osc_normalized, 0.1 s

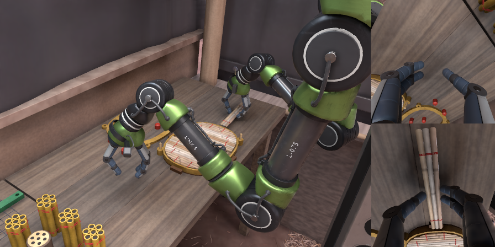R 371 -346 31, 0 0 -100, -99 11 0, 26, tips 0 -22 145, 12 21 146, -12 22 146. L 492 223 98, 0 0 -100, 87 50 0, 36, tips 0 27 145, 12 -26 147, -12 -26 146. Base. Camera 91 787 675, 34 -78 -53, -90 -43 5

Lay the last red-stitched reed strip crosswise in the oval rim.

[0.001, -0.004, -0.021, 0.028, -0.010, 0.006, 0.82, 0.000, 0.000, 0.000, 0.000, 0.000, 0.000, 0.000, 0.000, 0.000, 0.000, 0.000, 0.000, 0.000, 0.000, 0.000, 0.42, 0.000, 0.000, 0.000, 0.000, 0.000, 0.000, 0.000, 0.000, 0.000, 0.000, 0.000, 0.000]
